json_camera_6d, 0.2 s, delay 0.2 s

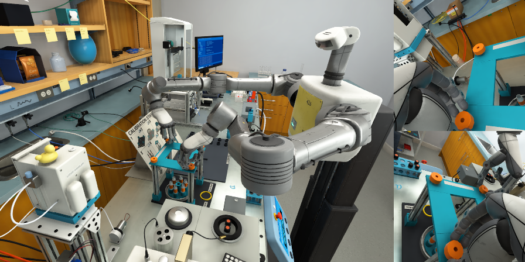R -136 38 989, -3 89 45, 59 38 -71, 25, tips 15 30 134, 26 71 135, 7 71 135, -11 43 71. L -22 129 818, -3 89 46, 94 -13 31, 25, tips 15 -30 134, 26 -72 135, 7 -71 135, -11 -43 71. Base. Camera 731, 3 -89 -46
{"right": {"position": [-0.136, 0.038, 0.989], "rotation": [0.804, -0.252, 0.539, 0.594, 0.378, -0.710], "gripper": 0.025, "thumb": [0.015, 0.030, 0.134], "index": [0.026, 0.071, 0.135], "middle": [0.007, 0.071, 0.135], "ring": [-0.011, 0.043, 0.071]}, "left": {"position": [-0.022, 0.129, 0.818], "rotation": [-0.335, -0.445, 0.830, 0.942, -0.132, 0.310], "gripper": 0.025, "thumb": [0.015, -0.030, 0.134], "index": [0.026, -0.072, 0.135], "middle": [0.007, -0.071, 0.135], "ring": [-0.011, -0.043, 0.071]}, "base": [0.000, 0.000, 0.000]}

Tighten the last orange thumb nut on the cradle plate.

{"right": {"position": [-0.136, 0.040, 0.990], "rotation": [0.910, -0.167, 0.379, 0.413, 0.423, -0.806], "gripper": 0.003, "thumb": [0.018, 0.056, 0.125], "index": [0.024, 0.058, 0.131], "middle": [0.007, 0.059, 0.130], "ring": [-0.011, 0.043, 0.068]}, "left": {"position": [-0.023, 0.132, 0.818], "rotation": [-0.114, -0.464, 0.878, 0.993, -0.031, 0.113], "gripper": 0.023, "thumb": [0.015, -0.029, 0.134], "index": [0.026, -0.071, 0.135], "middle": [0.007, -0.069, 0.135], "ring": [-0.011, -0.043, 0.071]}, "base": [0.000, 0.000, 0.000]}
